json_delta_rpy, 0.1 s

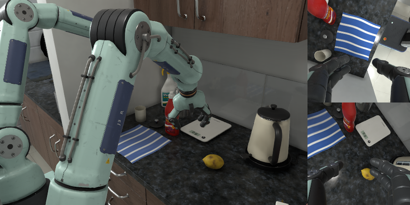R 667 27 1032, 36 23 -91, 79 -59 16, 72, tips 0 -53 177, 15 40 178, -15 42 178. L 560 377 1069, 0 -3 -100, -91 -40 1, 60, tips 0 48 177, 15 -34 178, -15 -34 178. Camera -24 -586 1545, 58 70 -42, 76 -65 -4

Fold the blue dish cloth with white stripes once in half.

{"right": {"position": {"x": -11.8, "y": 18.5, "z": -7.8}, "rotation": {"roll": -1.8, "pitch": 1.5, "yaw": 3.5}, "grip": 0.37, "thumb": {"thumb_x": 0.0, "thumb_y": 3.5, "thumb_z": 0.0}}, "left": {"position": {"x": 7.0, "y": 4.2, "z": -12.1}, "rotation": {"roll": 0.1, "pitch": -0.1, "yaw": -3.8}, "grip": 0.31, "thumb": {"thumb_x": 0.0, "thumb_y": -3.4, "thumb_z": 0.0}, "index": {"index_x": 0.0, "index_y": 1.0, "index_z": 0.1}, "middle": {"middle_x": 0.0, "middle_y": 1.0, "middle_z": 0.1}}}
